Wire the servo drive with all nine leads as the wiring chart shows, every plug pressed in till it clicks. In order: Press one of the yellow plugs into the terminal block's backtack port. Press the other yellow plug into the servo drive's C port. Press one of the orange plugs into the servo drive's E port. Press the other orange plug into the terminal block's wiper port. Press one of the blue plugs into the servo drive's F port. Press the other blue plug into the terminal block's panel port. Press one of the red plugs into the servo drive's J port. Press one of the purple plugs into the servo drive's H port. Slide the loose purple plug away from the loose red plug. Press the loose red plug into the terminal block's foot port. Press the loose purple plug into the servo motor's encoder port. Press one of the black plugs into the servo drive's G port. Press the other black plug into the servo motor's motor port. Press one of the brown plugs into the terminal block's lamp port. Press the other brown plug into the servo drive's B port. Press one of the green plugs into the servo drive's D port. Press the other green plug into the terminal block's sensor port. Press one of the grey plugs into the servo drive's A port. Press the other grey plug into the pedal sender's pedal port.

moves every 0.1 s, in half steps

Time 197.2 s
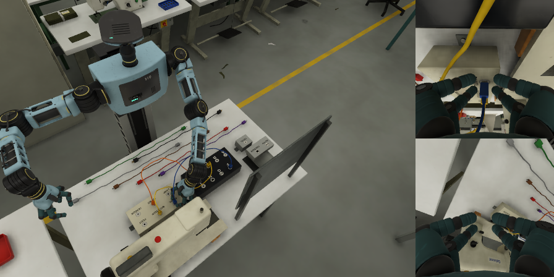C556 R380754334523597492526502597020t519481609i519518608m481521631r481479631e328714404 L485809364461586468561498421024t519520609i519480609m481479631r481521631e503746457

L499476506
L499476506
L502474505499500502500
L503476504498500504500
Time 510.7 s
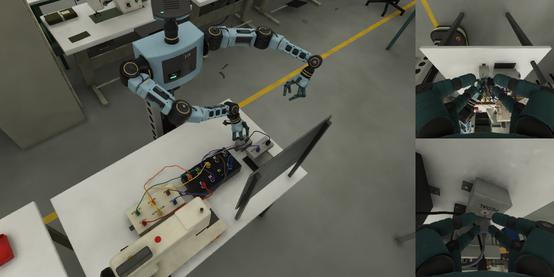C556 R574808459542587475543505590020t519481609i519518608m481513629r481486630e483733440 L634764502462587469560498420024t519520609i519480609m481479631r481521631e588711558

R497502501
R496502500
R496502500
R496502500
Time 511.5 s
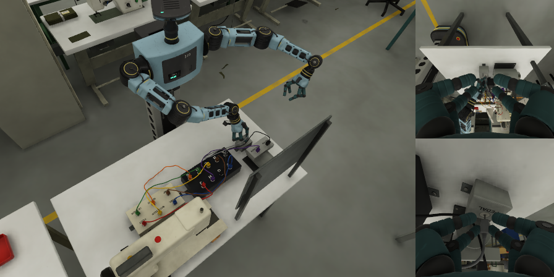C556 R574809459542587475543505590020t519481609i519518608m481513629r481486630e483733441 L634764502462587469560498420024t519520609i519480609m481479631r481521631e588711558

R496502500
R496502500
hold
hold
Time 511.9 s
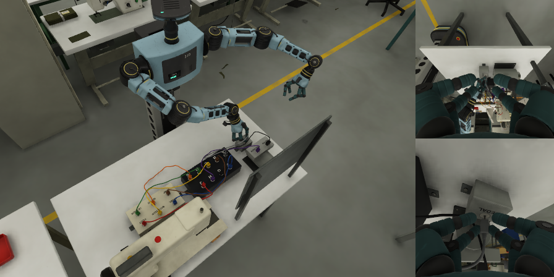C556 R574810459543587475543505590020t519481609i519518608m481513629r481486630e483734441 L634764502462587469560498420024t519520609i519480609m481479631r481521631e588711558

hold
R498502499
R498506499
R497508501
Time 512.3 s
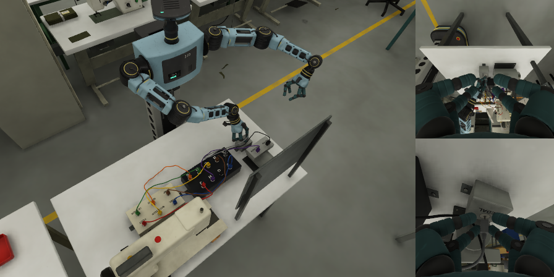C556 R574810459543587475543505590020t519481609i519518608m481513629r481486630e483734441 L634764502462587469560498420024t519520609i519480609m481479631r481521631e588711558

R497510501
R496510500
R497508501
R496508500
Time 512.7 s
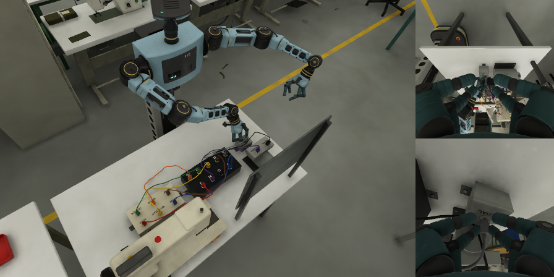C556 R574811459543587475543505590020t519481609i519518608m481513629r481486629e483734442 L634764502462587469560498420024t519520609i519480609m481479631r481521631e588711558

R497508501
R497510501
hold
R496510498
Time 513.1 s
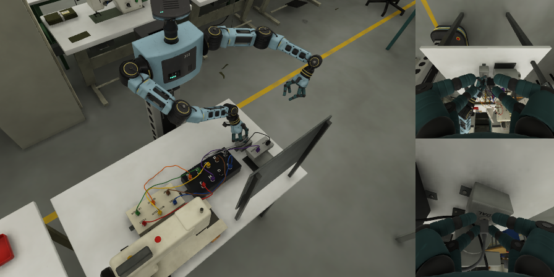C556 R574812459543587475543505590020t519481609i519518608m481512629r481486629e483735442 L634764502462587469560497420024t519520609i519480609m481479631r481521631e588711557

R496510498
R496510498
R498510499
R498510499
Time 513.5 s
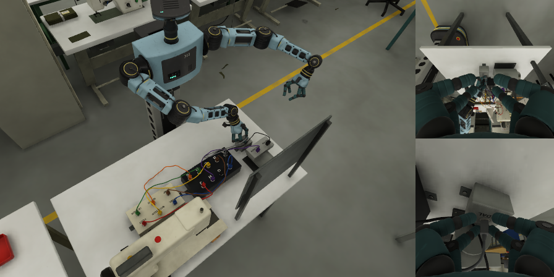C556 R574812459543587475543505590020t519481609i519518608m481512628r481486629e483735442 L634764502462587469560497420024t519520609i519480609m481479631r481521631e588711557

R498510499
hold
R496508500
R496508500
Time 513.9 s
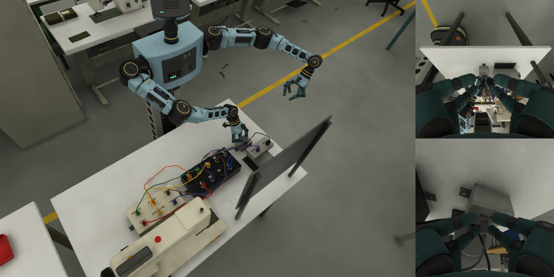C556 R574813459543587475543505590020t519481609i519518608m481512628r481486629e483735443 L634764502462587469560497420024t519520609i519480609m481479631r481521631e588711557

hold
hold
R498502499
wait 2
R497502501
R496500500
